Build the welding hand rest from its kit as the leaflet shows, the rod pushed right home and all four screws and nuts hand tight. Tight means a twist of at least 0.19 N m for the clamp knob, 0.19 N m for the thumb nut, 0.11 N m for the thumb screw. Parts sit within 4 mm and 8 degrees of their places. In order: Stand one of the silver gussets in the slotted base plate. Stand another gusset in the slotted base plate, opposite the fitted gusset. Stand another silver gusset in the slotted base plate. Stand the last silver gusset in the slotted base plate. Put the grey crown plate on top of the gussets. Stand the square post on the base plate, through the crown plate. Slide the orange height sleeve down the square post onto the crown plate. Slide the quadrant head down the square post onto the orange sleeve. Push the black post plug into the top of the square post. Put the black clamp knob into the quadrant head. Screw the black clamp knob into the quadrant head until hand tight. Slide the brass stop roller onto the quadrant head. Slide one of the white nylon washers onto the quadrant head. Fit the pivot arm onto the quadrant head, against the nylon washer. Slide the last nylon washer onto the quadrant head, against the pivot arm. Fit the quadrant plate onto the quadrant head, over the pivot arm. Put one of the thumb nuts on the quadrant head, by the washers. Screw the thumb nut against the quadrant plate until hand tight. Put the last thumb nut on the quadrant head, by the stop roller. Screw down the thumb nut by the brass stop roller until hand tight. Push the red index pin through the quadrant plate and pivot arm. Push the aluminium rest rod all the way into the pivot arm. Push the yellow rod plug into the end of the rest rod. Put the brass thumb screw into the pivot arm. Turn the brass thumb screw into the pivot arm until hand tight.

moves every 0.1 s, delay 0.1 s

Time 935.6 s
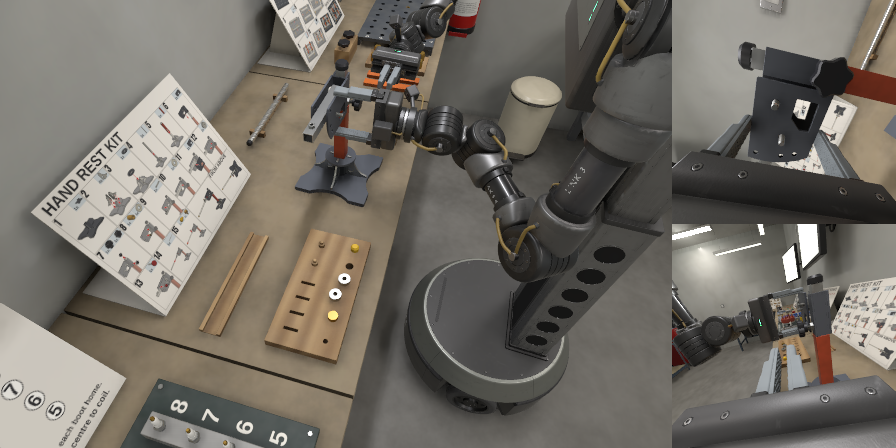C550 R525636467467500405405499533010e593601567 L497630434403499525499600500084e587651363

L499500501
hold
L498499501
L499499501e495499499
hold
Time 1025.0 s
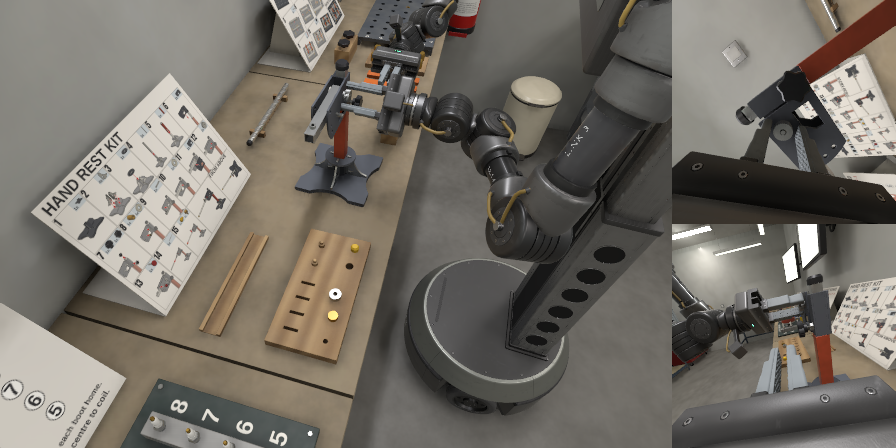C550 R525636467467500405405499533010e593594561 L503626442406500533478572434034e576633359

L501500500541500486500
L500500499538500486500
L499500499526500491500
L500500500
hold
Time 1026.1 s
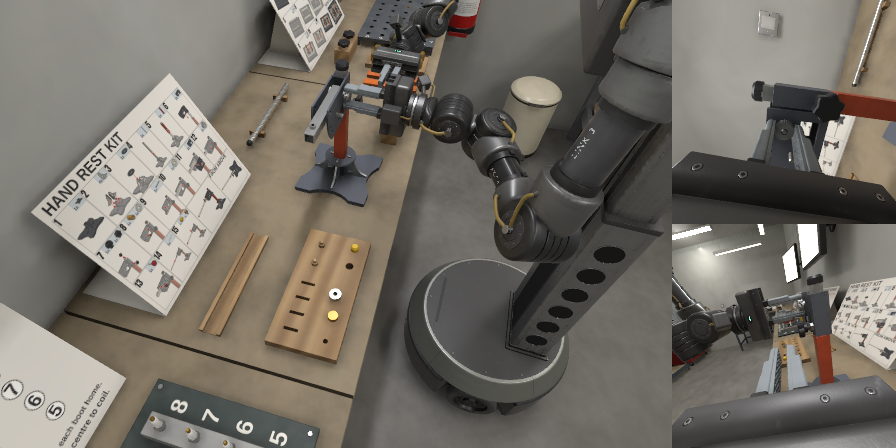C550 R525636467467500405405499533010e593594561 L503626442406500533497600492024e579633360

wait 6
L500501500492500502500
L500501500486500504500
L500501500487500504500
hold
hold
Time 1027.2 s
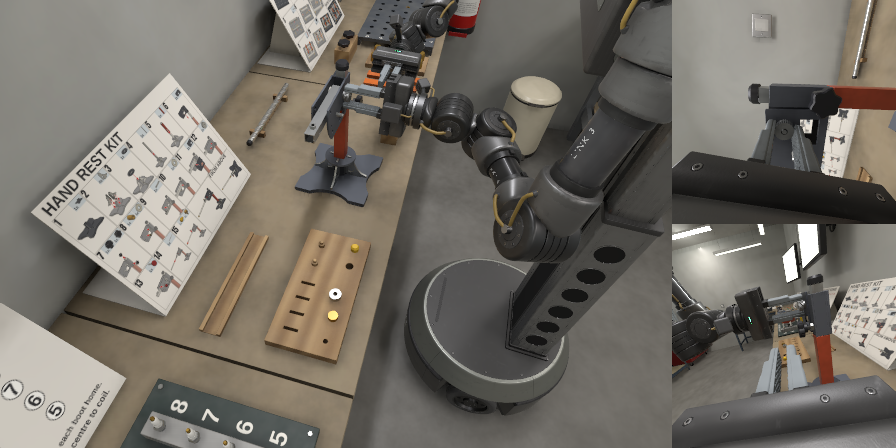C550 R525636467467500405405499533010e593594560 L503626441406500533493598481024e579633360

hold
hold
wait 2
L500501500492500502500
L500501500486500504500e495499501
L500501501487500504500
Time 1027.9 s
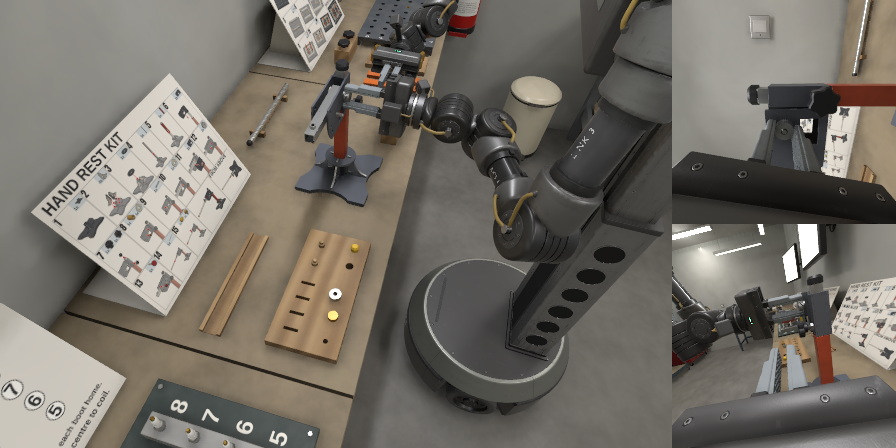C550 R526636467467500405405499533010e593594561 L503626441406500533492597477024e579633359

hold
L500501500
hold
hold
hold
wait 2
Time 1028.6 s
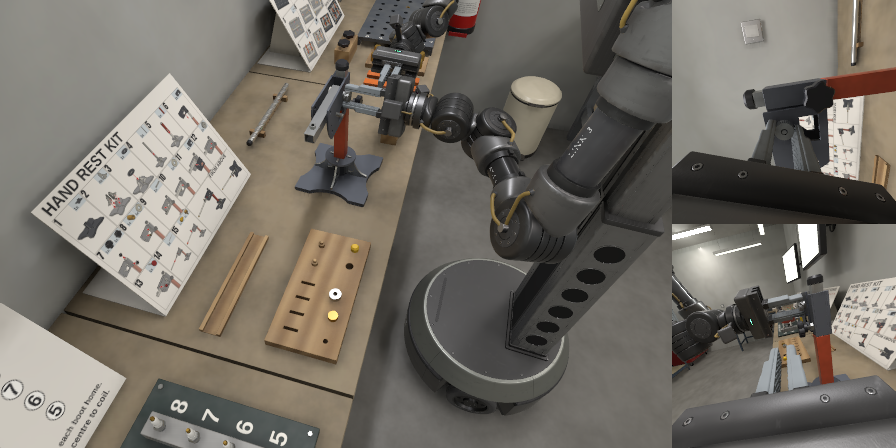C550 R525636467467500405405499533010e593594561 L503626442406500533488593466023e577633359

L500501500493500502500
L500501500487500504500
L500501499488500504500
hold
hold
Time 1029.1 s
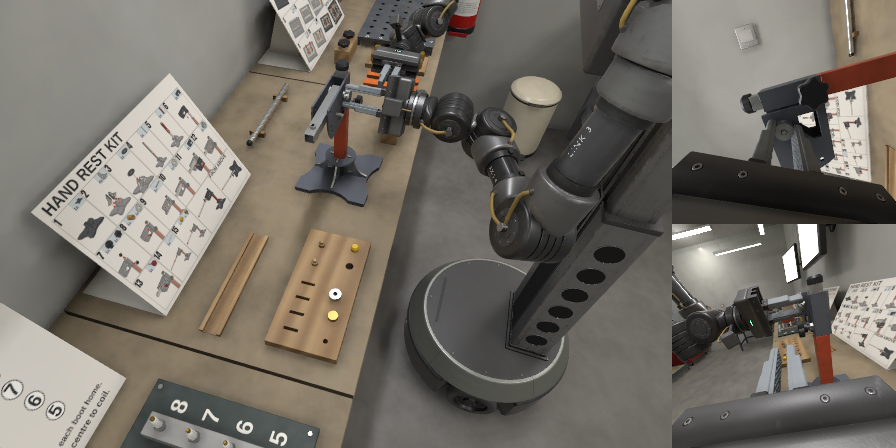C550 R525636467467500405405499533010e593594561 L503626442406500533484588455022e577633360

hold
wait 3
L500501499493500502500
L500501499486500504500
L500501499488500504500
L500501500493500502500
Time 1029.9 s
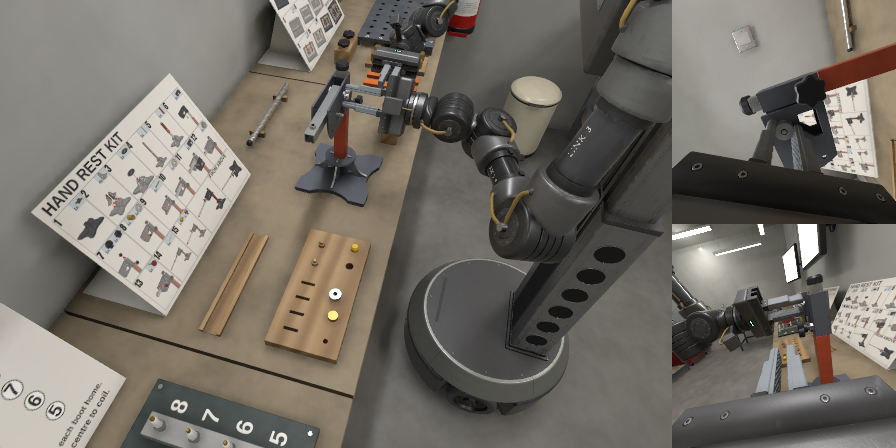C550 R525636467467500405405499533010e593594561 L503626442406500533482584448022e577633359

hold
hold
hold
hold
L500501500498500500515
L500501500499500500514
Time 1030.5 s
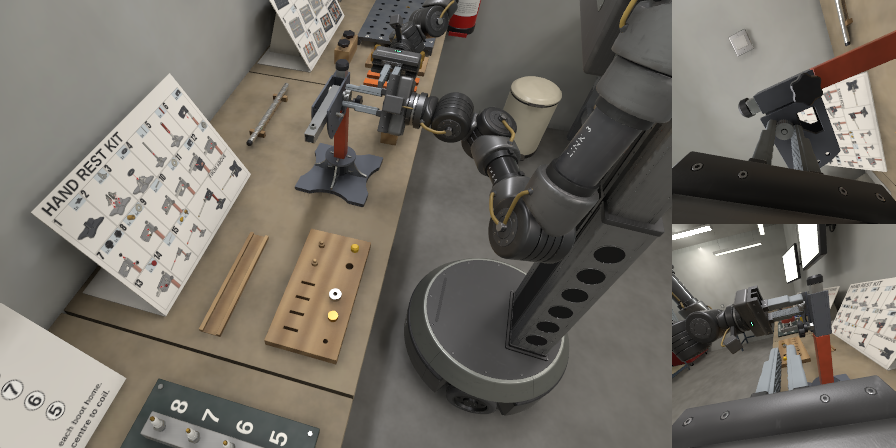C550 R525636467467500405405499533010e593594561 L503626442405500533481581444022e577633360

hold
hold
hold
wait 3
L512500494500500500505
L522501490
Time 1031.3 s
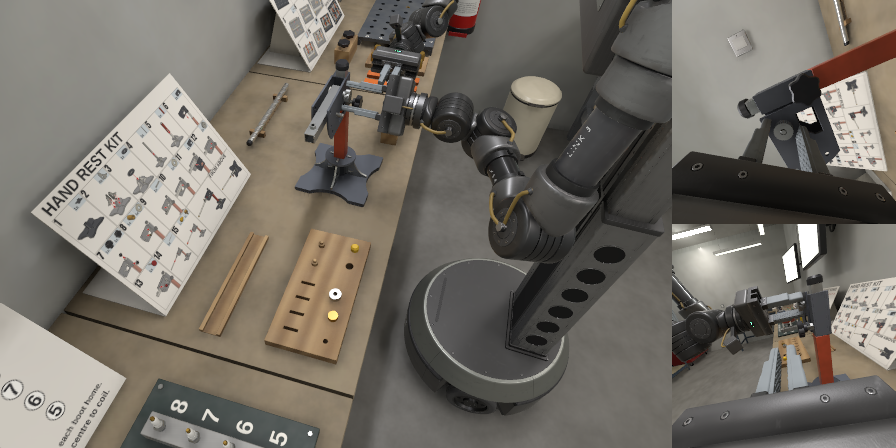C550 R525636467467500405405499533010e593594561 L503626441405500533481580443036e577633360

L521501491
L510499495500500501497
hold
hold
hold
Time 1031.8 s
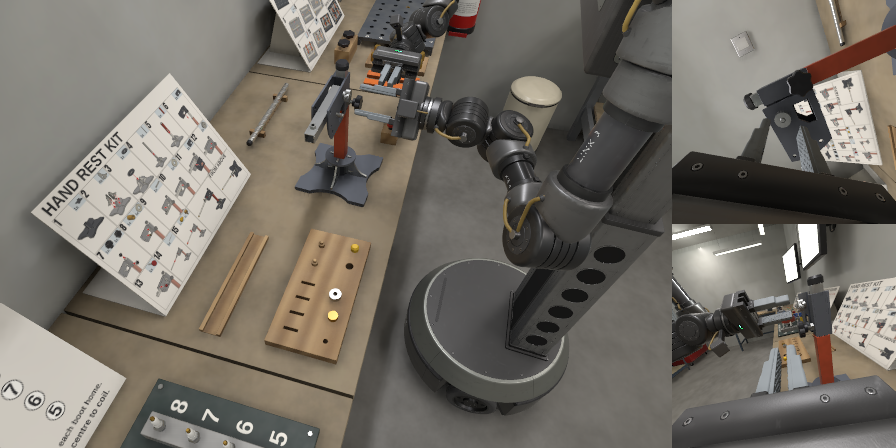C550 R526636467467500405405499533010e593594561 L509626439406500533480580443038e582633356

hold
hold
L500500500
hold
L499502494498499497505
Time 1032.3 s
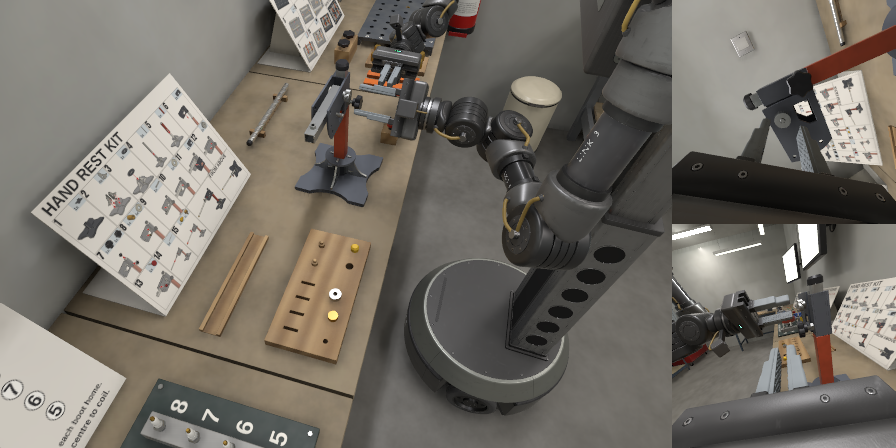C550 R526636467467500405405499533010e593594561 L509626439406500533480580443038e582633357

L498505481496496492500e512501494
L498508470495494488500e522502492
L498511466494493487500e524502494
L497511466494493487497e526503498
L497511467495493486500
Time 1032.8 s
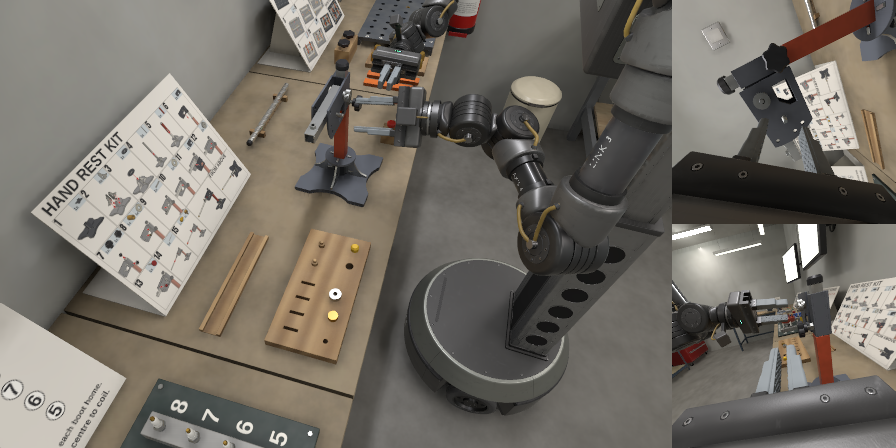C550 R526636467467500405405499533010e593594561 L508629428405517525497577437043e588634354

L496511467496493486500e520502504
L495512468496493486500e518502507
L495514468497493486500e519503511
L495515468497493487500e517503514
L494517468497493487500
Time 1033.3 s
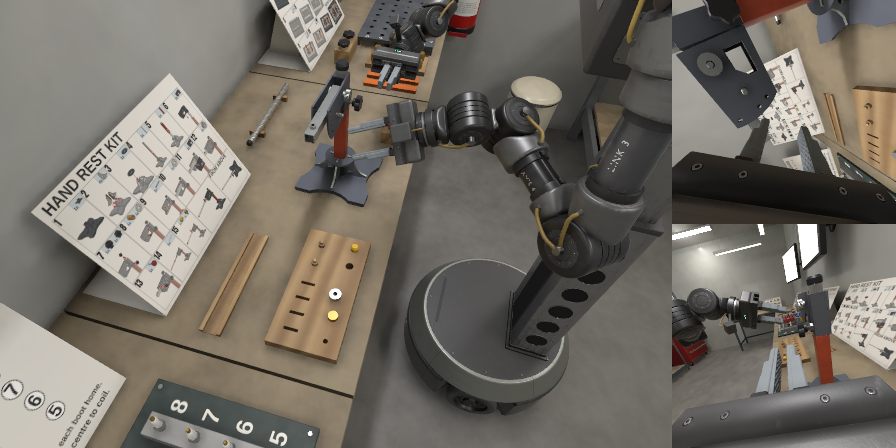C550 R525636467467500405405499533010e593594561 L506635412409540513522571433040e597635356

L493518468498493486500e507502515
L492520468499492486500
L491523468499492486500e497501512
L490524469499493486500
L489525469499493485500
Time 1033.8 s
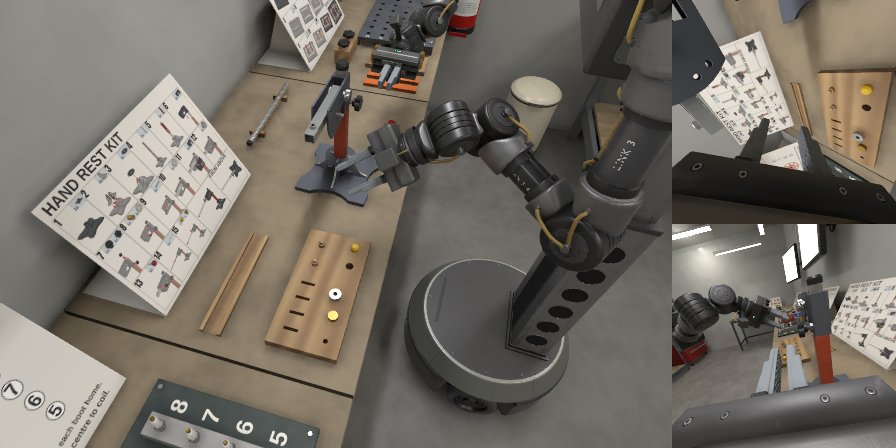C550 R525636467467500405405499533010e593594561 L502645397420560501545561435040e600636361

L489526469500493485500
L489526471500493485500
L491526472501493485500e477496488
L493525473501494485500e479495481
L496524473501494485500e484494478
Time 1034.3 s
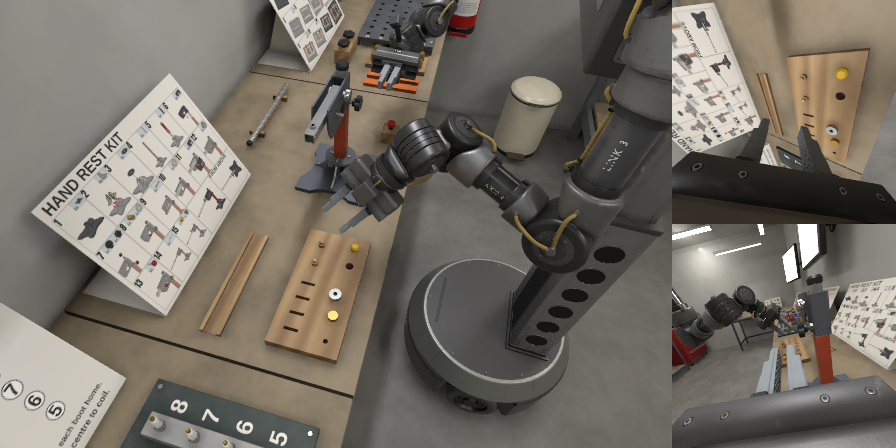C550 R525636467467500405405499533010e593594561 L497657383437578493566548442040e591635360

L499521476502494486500
L501518478502493486500
L502517480503493485500
L501517481503494485500
L501518482503494485500
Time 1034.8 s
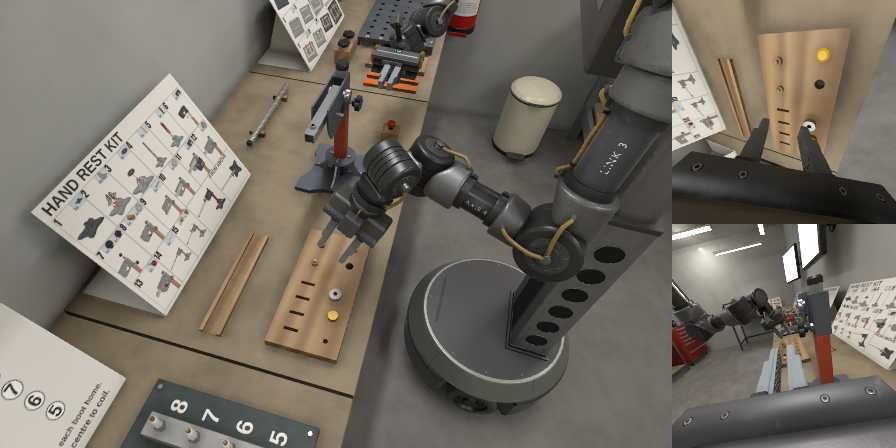C550 R525636467467500405405499533010e593594560 L497667371459591491581532451040e584633354

L501517482503494486500
L502516483504494486500
L502515485504495486500e488499509
L502514487504495486500
L502513487504495486500
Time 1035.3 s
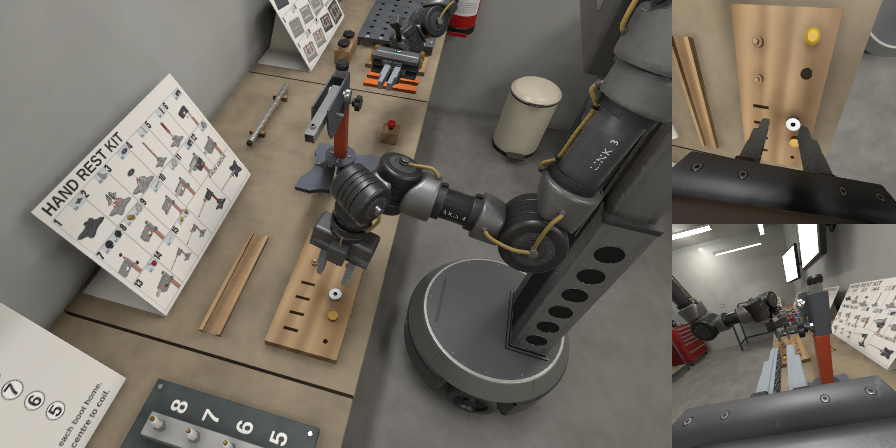C550 R525636467467500405405499533010e593594561 L498675363483598494591514461040e577632358

L502513488505495487500e484497508
L502510491504496490500
L502506496502498494500
hold
hold
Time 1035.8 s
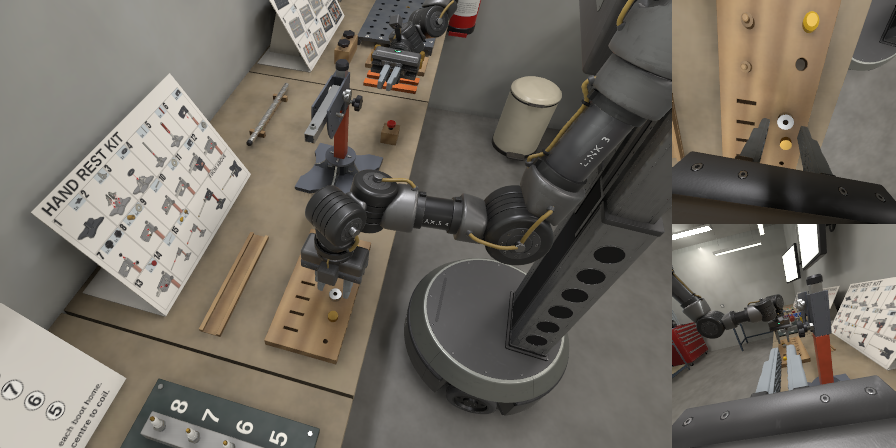C550 R525636467467500405405499533010e593594561 L499680359500600500594500467040e571631361

hold
L500504500500499500496
L500508501
L500511501
L500510500
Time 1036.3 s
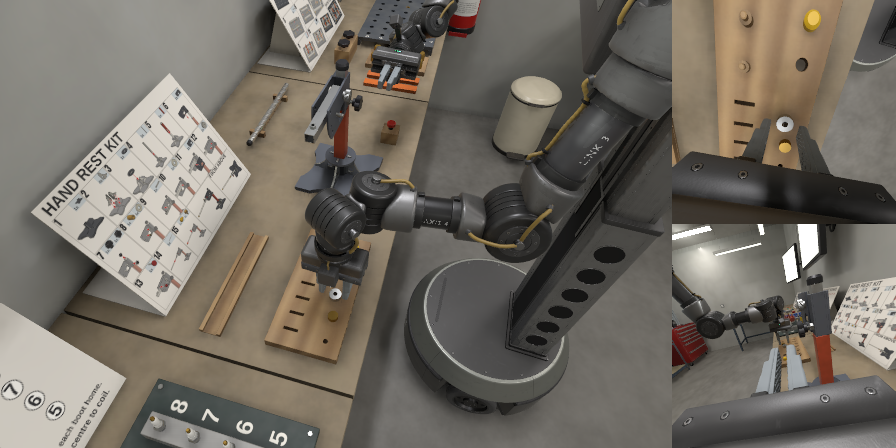C550 R525636467467500405405499533010e593594561 L499682359500600500595500468036e571631362

L501511500e505503512
L501510501
L501507501
L500503500
hold
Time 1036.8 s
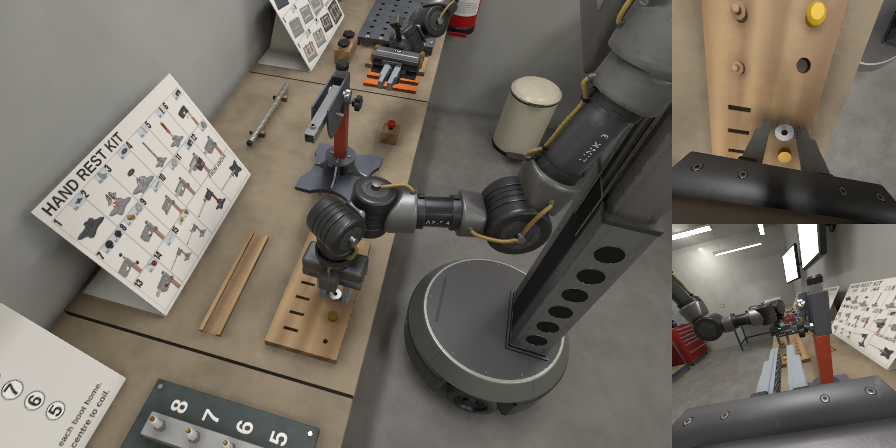C550 R525636467467500405405499533010e593594561 L499687360500600499595500468036e572632367

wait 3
L500499501500500500496
hold
hold
L500500500500500500496
hold
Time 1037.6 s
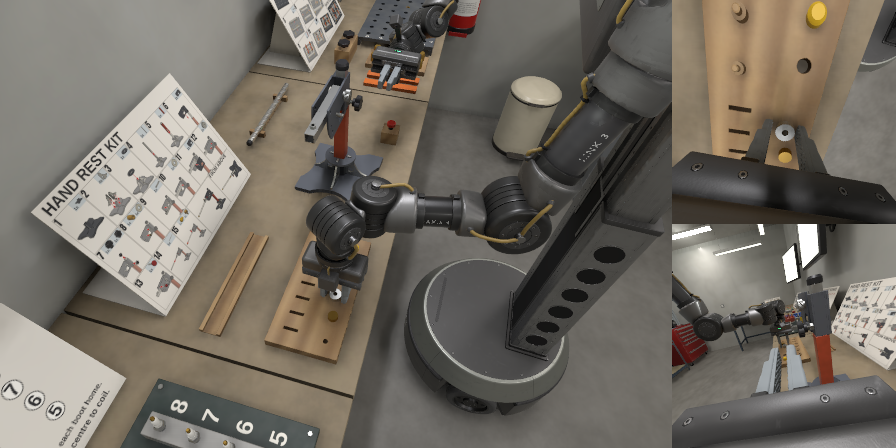C550 R525636467467500405405499533010e593594561 L499686360500600499595500468032e572632367

L500500500500500500496
hold
L500500500500500500496
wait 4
L500497500500500500506
L500495500
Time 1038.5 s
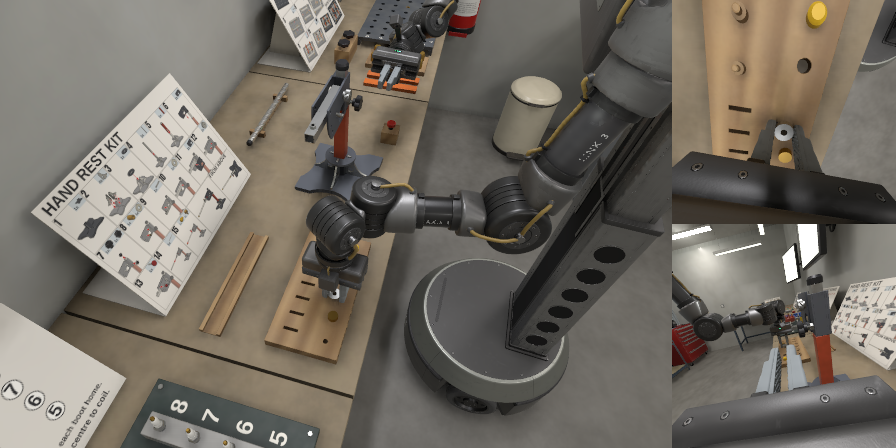C550 R525636467467500405405499533010e593594561 L499687360500600499595500468024e572632367

L500492500
L501491500
L501488500
L501486500500500501500
L496487498496499505500
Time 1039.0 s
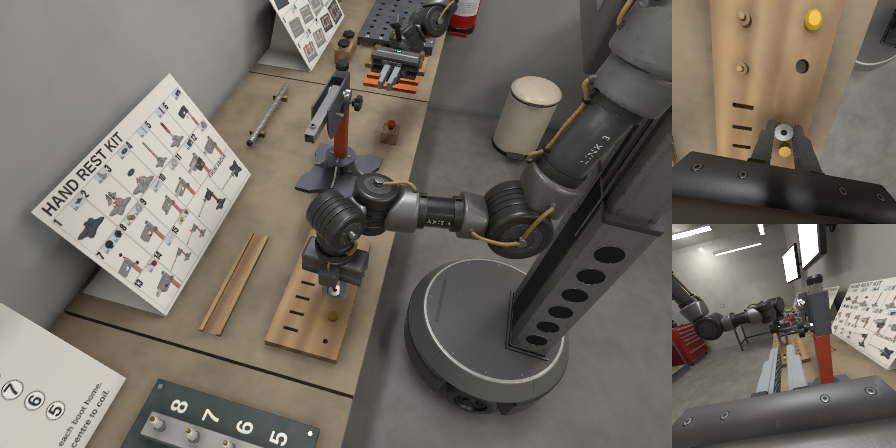C550 R525636467467500405405499533010e593594561 L499683360500600499595500468024e572632364

L491490498492497510500
L487493498490496513500
L487495500491496515500
L487495502493496516500
L487493503494497517500
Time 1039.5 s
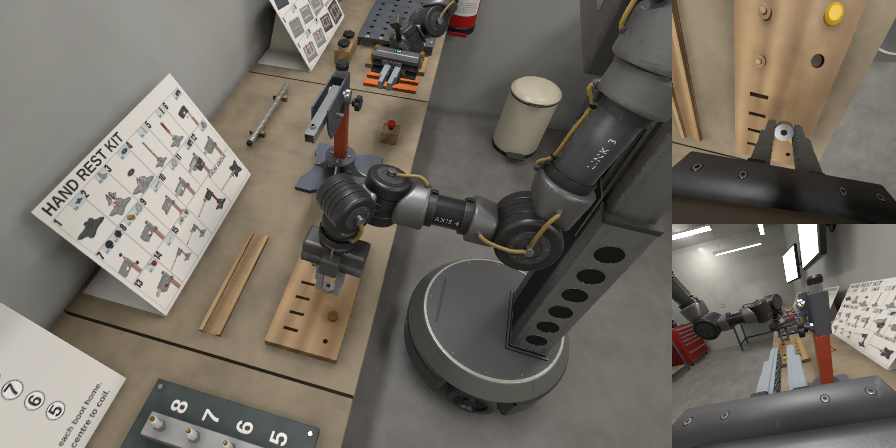C550 R525636467467500405405499533010e593594561 L495678359485598488595511471024e575632359

L488492506495497517500
L489491509496497517500
L489490512498497518500
L490489514499498518500
L492488516500499518500e522506521
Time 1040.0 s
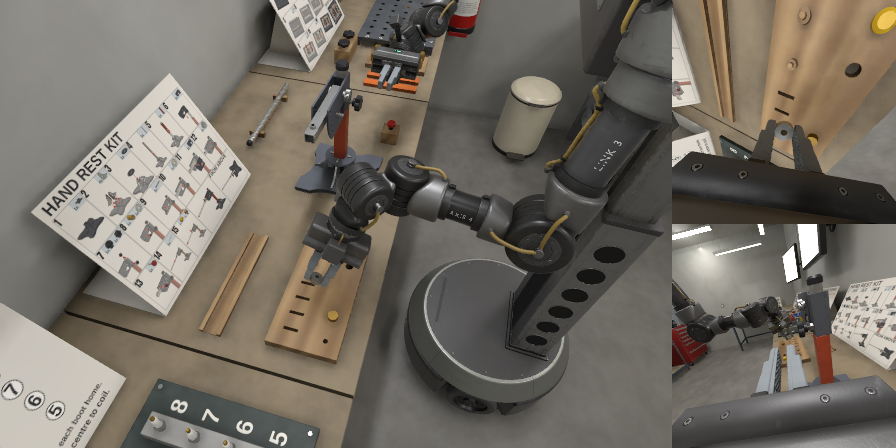C550 R525636467467500405405499533010e593594561 L489674362459589479590536475024e582634360

L493487518501499517500
L495486521503500517500
L496485523505500518500
L498485524506501517500
L499484524507501516500
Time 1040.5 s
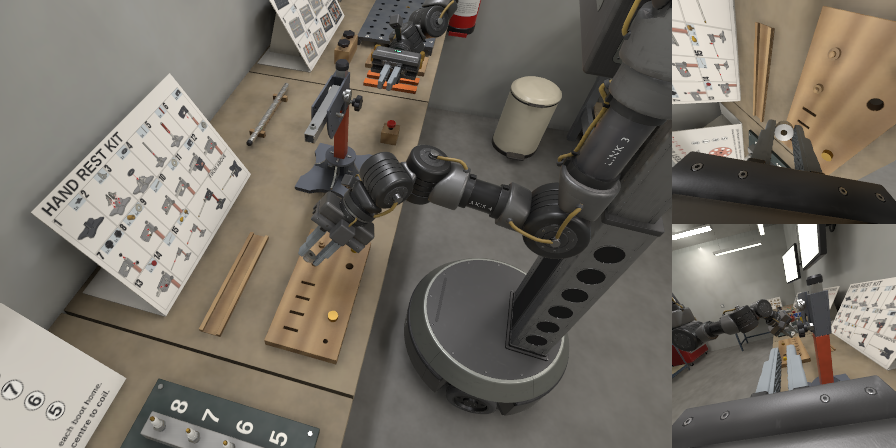C550 R525636467467500405405499533010e593594561 L485668372435574481576561478024e593636368

L501484526508502516500
L503483527509502516500
L506483528510502515500e525499505
L507482529511503514500
L508482528512503513500
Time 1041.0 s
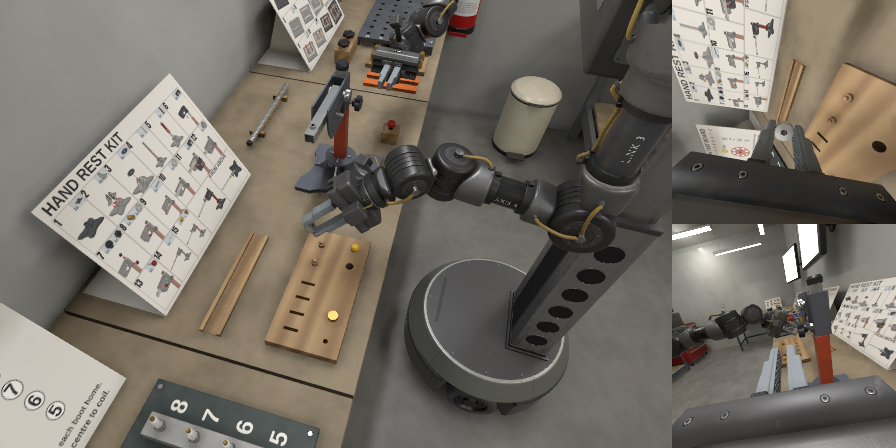C550 R525636467467500405405499533010e593594561 L486660384418556491557581486024e604636372

L510482528512504512500
L511482528513504512500
L511481529513504512500
L512480528514504511500
L514479528514504511500
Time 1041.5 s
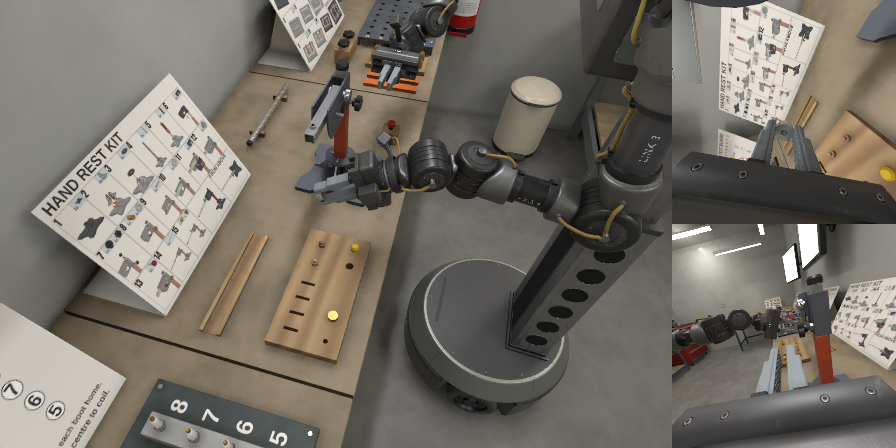C550 R525636467467500405405499533010e593594560 L491651398408538506538592501024e614635371

L515480526515505510500
L516481525515505509500
L516480524515505508500
L516480524515505508500
L517479524515505508500
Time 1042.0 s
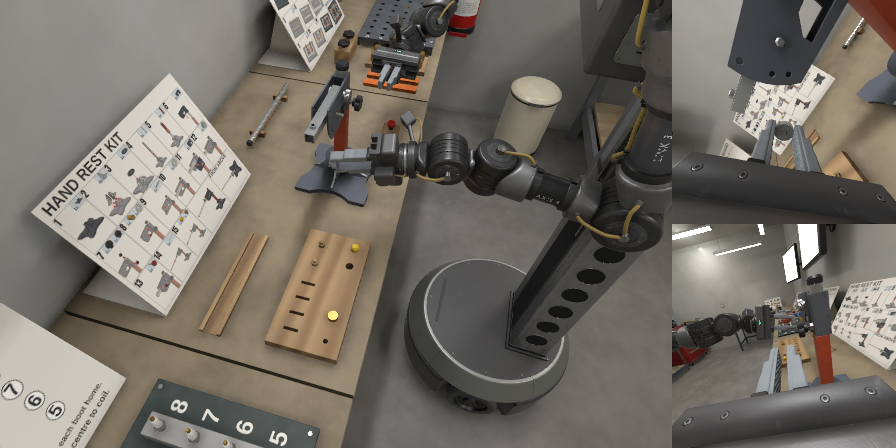C550 R525636467467500405405499533010e593594560 L498642411404520520524594522024e622634370

L518479522515505507500
L519479520515506506500
L518480517515506506500
L512487511510504504500
hold
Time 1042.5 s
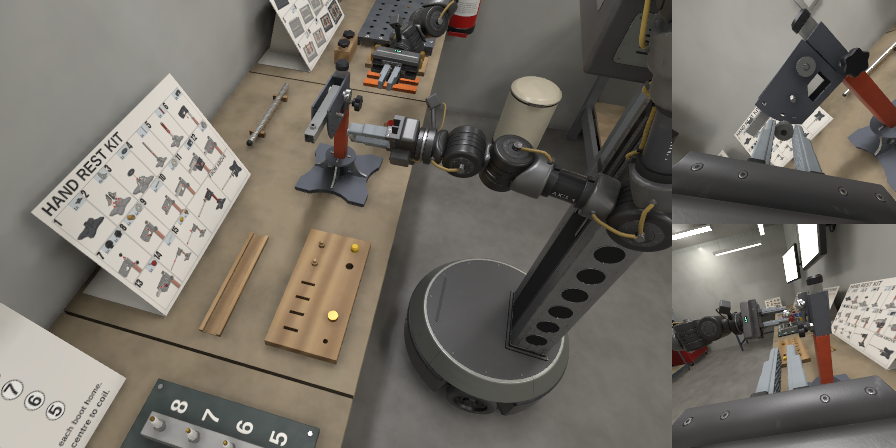C550 R525636467467500405405499533010e593594560 L506632421405503531517588544024e628632369

hold
hold
hold
hold
L500500501519500494500
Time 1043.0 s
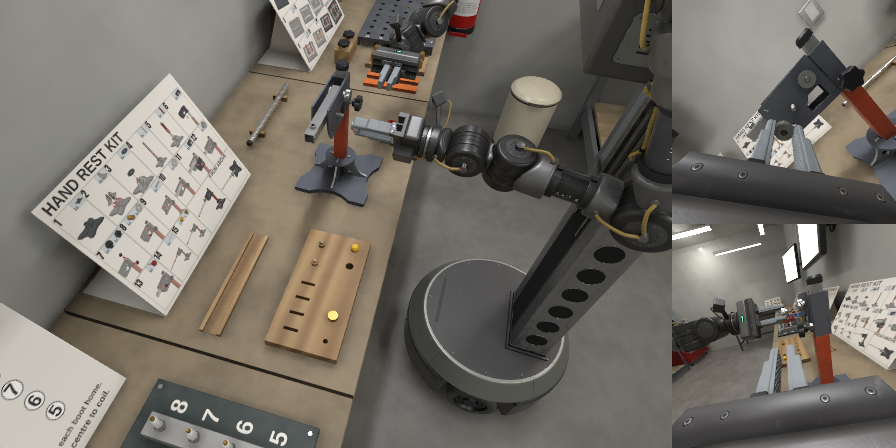C550 R525636467467500405405499533010e593594560 L508630422405500533516587547024e628632369

L500499502538500487500
L500499503550500482500
L501499503551500482500
L501500503551500482500
L501500503551500482500
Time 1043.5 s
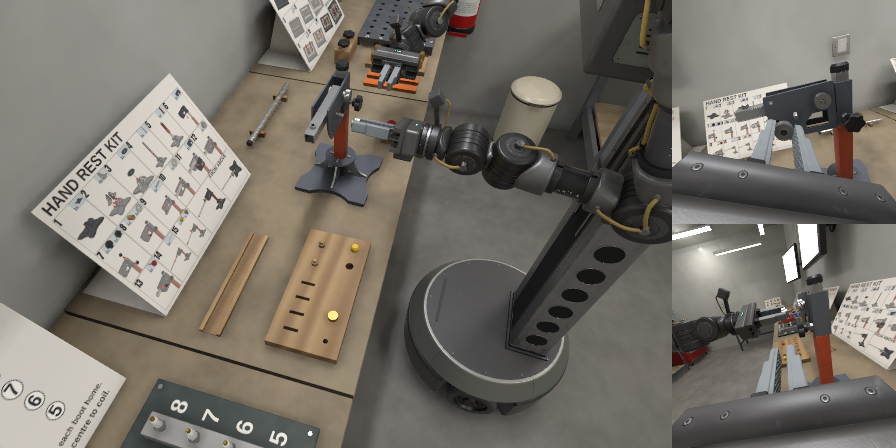C550 R525636467467500405405499533010e593594560 L508630424405500532530534589024e630631372

L500500503551500482500e506498515
L500500503551500482500
L500500503551500482500e500500503
L500500503551500483500
L500500503551500483500
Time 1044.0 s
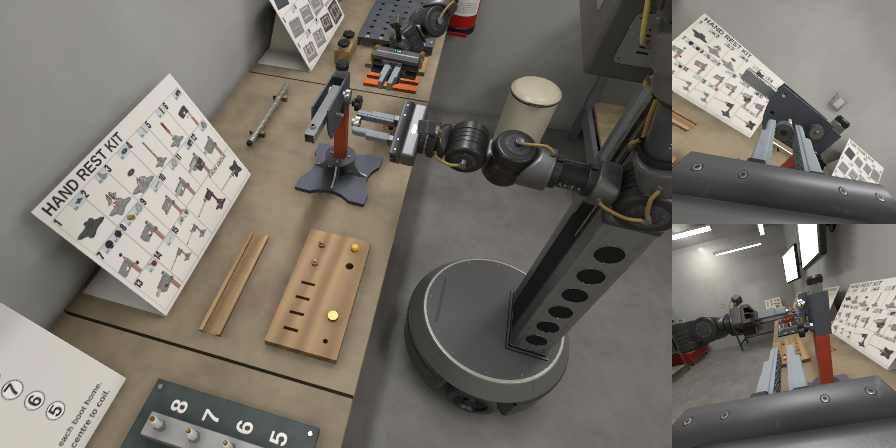C550 R525636467467500405405499533010e593594561 L508630425405500532527447580024e632631378

L500500503552500482500e498501499
L500499503552500482500
L500499503552500482500e499500500
L501500503552500482500e498501498
L501500503551500482500
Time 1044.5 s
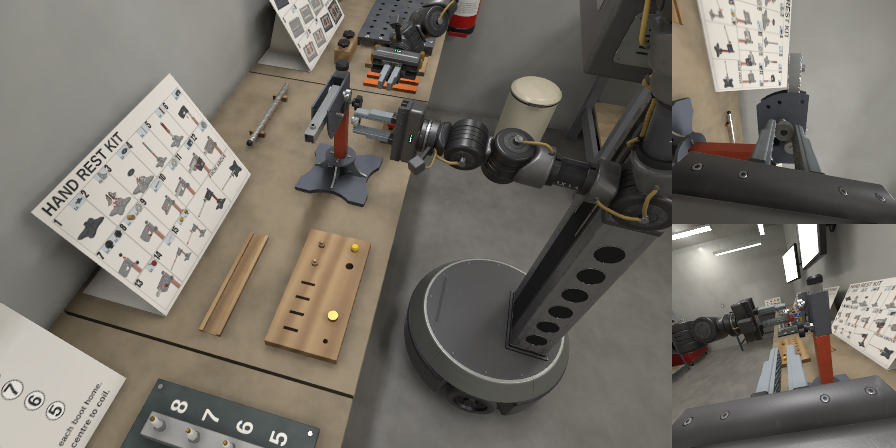C550 R525636467467500405405499533010e593594561 L508630427405500532503400508024e632631379

L500500503551500483500
L500500503551500483500e498500499
L500501503551500482500
L500500503548500483500e499500500
L500500502532500489500
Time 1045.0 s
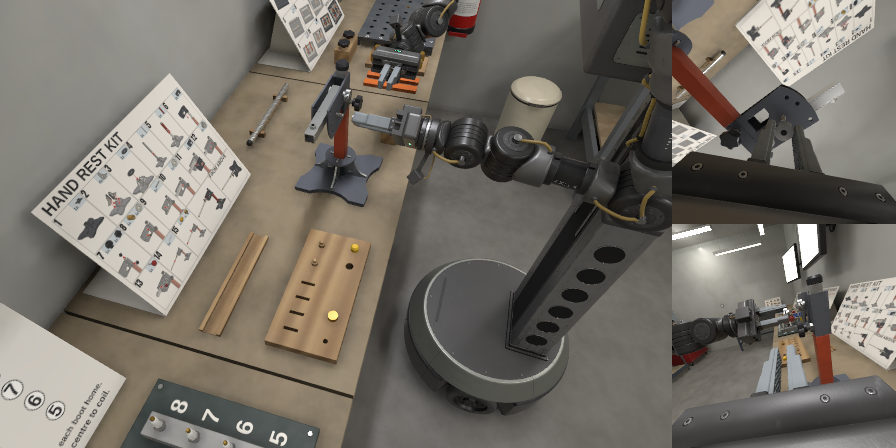C550 R525636467467500405405499533010e593594561 L508630428405500532476432431024e631631378

L500500501514500495500
hold
L500499500501500500500
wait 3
L499500500
L498500501
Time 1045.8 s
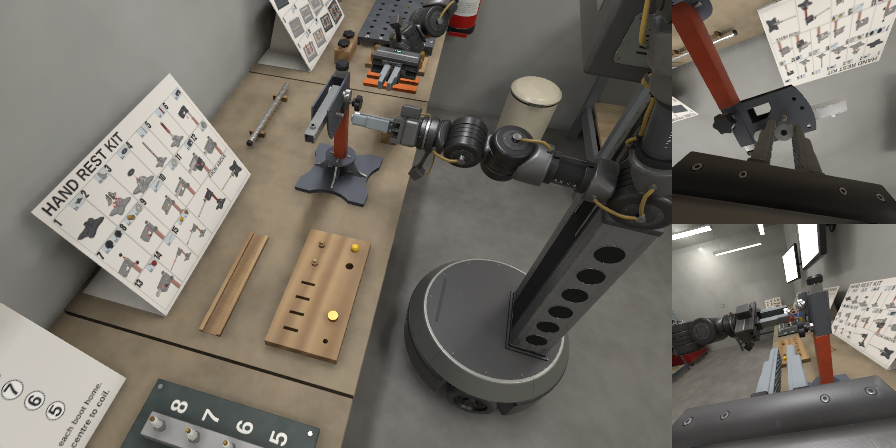C550 R525636467467500405405499533010e593594560 L508630428405500532472450418024e631631380

L497500501
hold
L498499501
L498499501
L497500501
